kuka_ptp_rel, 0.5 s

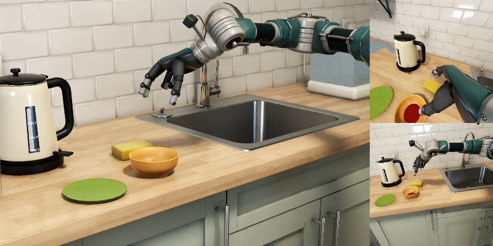R joints 90 61 -84 111 -132 72 -73, 623 -214 1085, 38 35 -86, 74 -67 5, 88, tips 15 -4 124, 24 98 125, 7 99 125, -10 41 66, -22 39 60. Torso joints 705. Camera 459 1236 1397, 7 -97 -25, -100 -7 0

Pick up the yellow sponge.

PTP_REL {A1 -8.31, A2 1.72, A3 -2.98, A4 -9.42, A5 -9.48, A6 -12.34, A7 13.08}
